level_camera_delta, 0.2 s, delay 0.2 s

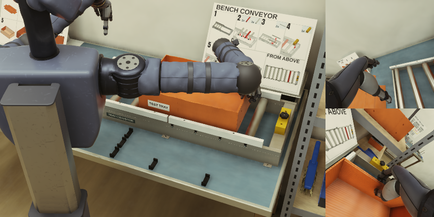R 297 974 1296, 0 100 0, 91 0 -41, 17, tips 15 31 124, 23 63 126, 6 63 125, -10 40 66, -22 39 60. L -236 798 1553, 0 100 0, -3 0 -100, 96, tips 15 12 123, 21 -106 124, 4 -106 125, -13 -107 122, -28 -104 102. Base. Camera 1132, -1 62 79, 100 2 0

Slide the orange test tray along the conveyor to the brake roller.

R511500496500500500499t500501500i500500500m500500500r500500500l500500500 L500500500 B500500500
